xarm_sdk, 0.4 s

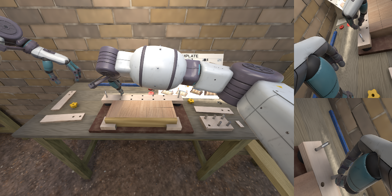R 731 242 108, 30 -21 -93, 73 68 8, 0, tips 26 46 153, 29 69 154, 9 56 78. L 690 529 175, 1 0 -100, -57 82 0, 68, tips 21 -14 153, 29 -102 155, 6 -102 155. Camera 264 13 421, 79 12 -60, 15 -99 0
right.set_servo_cartesian([730.7, 242.3, 107.6, 174.9, 21.1, 130.9])
right.set_gripper_position(0)
right.move_thumb(26.0, 45.6, 152.6)
right.move_index(28.7, 69.1, 154.4)
right.move_middle(8.6, 55.9, 78.4)
left.set_servo_cartesian([690.4, 529.2, 174.8, 179.9, 0.4, -145.1])
left.set_gripper_position(487)
left.move_thumb(21.4, -13.7, 153.0)
left.move_index(29.5, -102.3, 155.0)
left.move_middle(5.8, -102.2, 154.6)

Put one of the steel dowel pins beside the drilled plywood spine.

right.set_servo_cartesian([731.0, 242.5, 100.8, 175.0, 21.1, 130.9])
right.move_thumb(32.9, 70.0, 143.1)
right.move_index(28.9, 45.6, 143.4)
right.move_middle(8.7, 56.0, 78.4)
left.set_servo_cartesian([690.3, 528.9, 174.8, 179.9, 0.4, -145.1])
left.set_gripper_position(485)
left.move_thumb(21.5, -13.1, 153.1)
left.move_middle(5.9, -102.4, 154.7)
